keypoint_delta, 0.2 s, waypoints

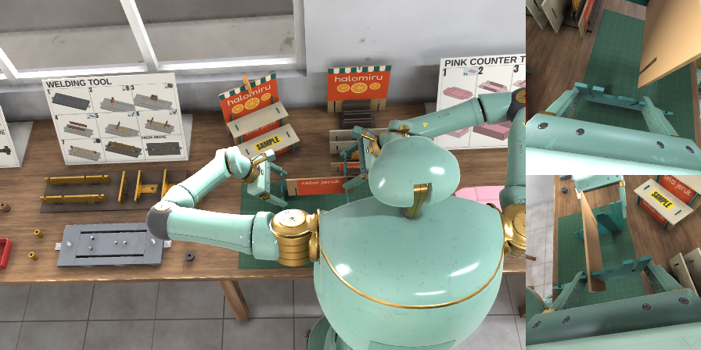R 108 1333 800, -65 76 1, 1 0 100, 93. L -79 1426 801, 65 76 -1, -1 0 -100, 93. Base. Camera 1507, -8 86 51, 100 10 0

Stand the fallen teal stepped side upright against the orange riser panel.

R499485500501500507500501491 L514500500500500508500500491 B500500500
